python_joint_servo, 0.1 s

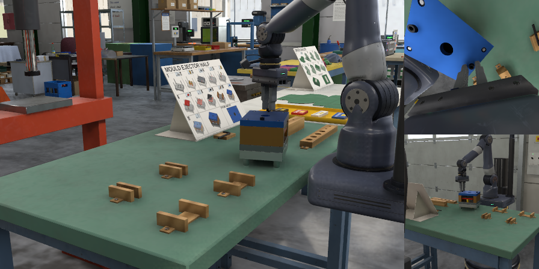R joints 17 15 106 0 59 -86, 381 -99 1008, 0 0 -100, 93 -37 0, 19. Torso joints 513. Base. Camera -176 1190 1252, 52 -82 -23, -85 -53 -1
arm.servo_j([0.303, 0.253, 1.853, 0.005, 1.036, -1.494])
arm.gripper.move(0.019)
torso.move(0.513)
base.move(0.000, 0.000, 0.000)

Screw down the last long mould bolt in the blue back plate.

arm.servo_j([0.301, 0.255, 1.852, 0.003, 1.037, -1.945])
